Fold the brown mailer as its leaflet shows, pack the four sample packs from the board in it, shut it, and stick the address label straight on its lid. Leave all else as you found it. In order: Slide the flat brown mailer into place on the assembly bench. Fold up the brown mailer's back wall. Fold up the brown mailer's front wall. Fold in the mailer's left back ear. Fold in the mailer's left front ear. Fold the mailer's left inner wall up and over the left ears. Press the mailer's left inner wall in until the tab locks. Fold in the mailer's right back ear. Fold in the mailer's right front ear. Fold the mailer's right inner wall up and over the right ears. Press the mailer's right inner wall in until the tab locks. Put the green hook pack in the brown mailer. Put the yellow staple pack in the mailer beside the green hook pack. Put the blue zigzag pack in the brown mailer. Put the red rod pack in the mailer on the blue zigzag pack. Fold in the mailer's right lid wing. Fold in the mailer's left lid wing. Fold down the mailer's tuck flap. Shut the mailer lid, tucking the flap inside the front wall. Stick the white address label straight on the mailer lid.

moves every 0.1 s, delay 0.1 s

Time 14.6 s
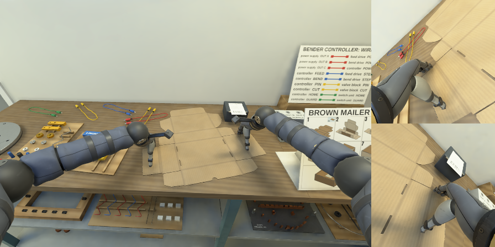C538 R571643394501600493499507600096t515488623i521606624m504609625r487607622l472604602e601581298 L464643373500600493505493400096t515512623i521394624m504392625r487393622l472396602e403582299

R496502475m500495501 L491502488499504500500
R496502476498499501500m500495501 L491502489499504500500
R496502476499498501500m501495501 L491502489498503500500m500504501e488495493
R496502475m501495501 L492502488498503500500i500501501
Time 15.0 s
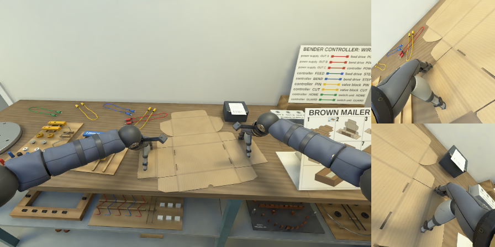C538 R569643383501600493497507600096t515488623i521606624m504607625r487607622l472604602e609582292 L460643368500600493499493400096t515512623i521394624m504393625r487393622l472396602e398581295

R496502475498499500500m501495501 L492502488499503500500m499504501
R496502476 L491502488499503500500
R496502476498499500500 L491502488498503500500
R496502476 L492502488498503500500
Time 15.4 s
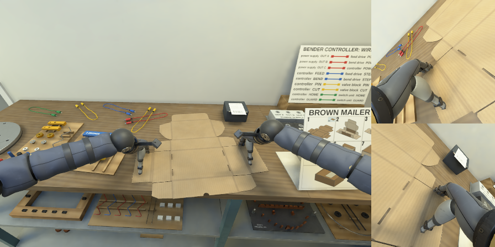C538 R568643372501600493496507600096t515488623i521606624m504606625r487607622l472604602e615582286 L456643363499600493494493400096t515512623i521396625m504394626r487393622l472396602e393580292

R496502475498499500500 L492502489499503500500
R496502475m500496501e511496489 L492503489499504500500m500503500
R495502475499499500500 L492502488498504500500i500498499
R495502476499498500500m500496502 L492502488498503500500
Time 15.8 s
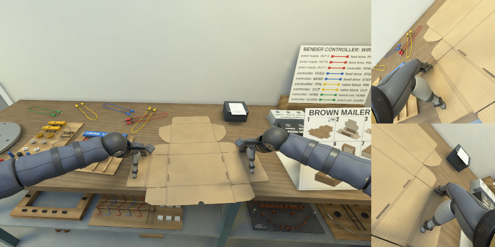C538 R566642363501600493495507600096t515488623i521606624m504606625r487607622l472604602e620581281 L454643359499600493489493401096t515512623i521396625m504395625r487393622l472396602e388580288

R496502476 L492502488499503500500m500502500
R496502476498499500500m500497501 L492502488499503500500i499497499
R495503475 L492502488499503501500i499496499m500501501
R495503475498499500500 L492502489499503501500m500500501
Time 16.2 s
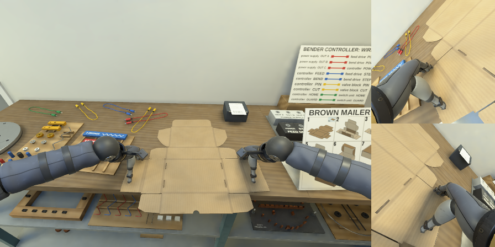C538 R563642351501600493493507599096t515488623i521606624m504607626r487607622l472604602e624580276 L450643354499600493484493402096t515512623i521395624m504395625r487393622l472396602e384579283

R496503477 L493502490498503500500i500497499
R498503485 L495502493498502500500
hold
Li500501500m500503500
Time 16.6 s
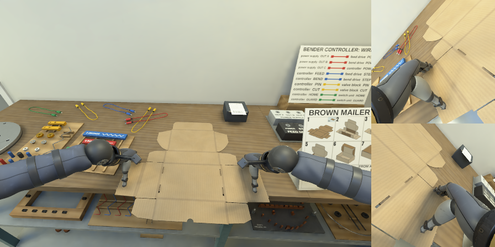C538 R562642345501600493492507599096t515488623i521606624m504607626r487607622l472604602e626580273 L448643351499600493480492402096t515512623i521392623m504393625r487393622l472396602e382578281

hold
R501500500499499500500 L499500500499501500500
R510489502500495500500m500496500 L499489504501505500500i500501501
R515478503502491500500 L498478509503510499500i500502501
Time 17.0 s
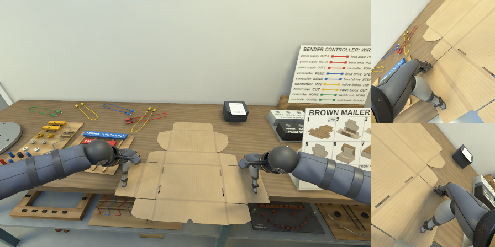C538 R563642344501600493490507599096t515488623i521606624m504605626r487607622l472604602e627579271 L448642351498600492479492403096t515512623i521393624m504394625r487393622l472396602e381578280

R497482495505491501500m500501499 L495480513503514498500i500501500m500499500
R472494485506492502500m500504500e500499501 L491490516503517498500e498490499
R459499481506492501500 L489495518503518498500i500499500
R457500482506492501500m500502500 L488497519502518498500
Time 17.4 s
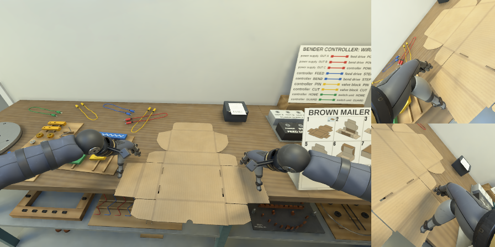C538 R558636342500600501477499597096t515488623i521606624m504605626r487607622l472604602e627578271 L445635358500600498457498410096t515512623i521395624m504394625r487393622l472396602e380574280

R459501481506492502500 L489496519503518497500
R460501480506492502500 L490495518503519497500
R460500480506492502500 L490496517503519498500
R460500480506492502500 L489496517503518498500
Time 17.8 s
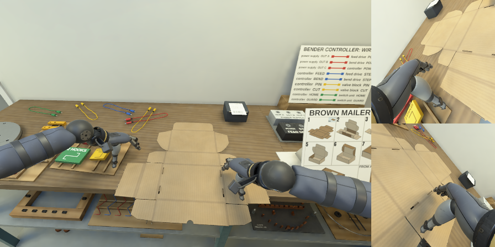C538 R537636332497599511464488592096t515488623i521606624m504606625r487607622l472604602e623585275 L440633367504600501431504428096t515512623i521394624m504394625r487393622l472396602e382575282

R460501481506491502500e483514514 L488497518503518498500
R460501481506491501500 L489497518503519498500
R460500480506492501500 L490496518503519498500
R463500482505493502500 L490496517503517498500
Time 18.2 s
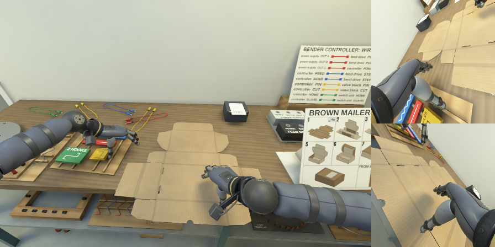C538 R521636325493598519454480586096t515488623i521606624m504606625r487607622l472604602e615592281 L436632374508600503415508447096t515512623i521394624m504394625r487393622l472396602e389578289

R477500489503495502500 L494498510502510499500
hold
R500500499500500500500 L500499500
hold
